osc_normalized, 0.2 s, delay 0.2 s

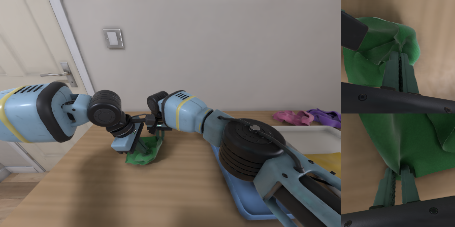R 665 50 775, 10 3 -99, -1 100 3, 10. L 535 101 843, 20 -27 -94, -96 13 -24, 2. Base. Head 0 32. Camera 248 0 1176, 85 0 -53, 0 -100 0

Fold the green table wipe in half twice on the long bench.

[0.004, 0.005, 0.001, -0.001, 0.010, -0.002, 0.87, 0.000, 0.000, 0.000, 0.000, 0.000, 0.000, 0.92, 0.000, 0.000, 0.000, 0.000, 0.000]
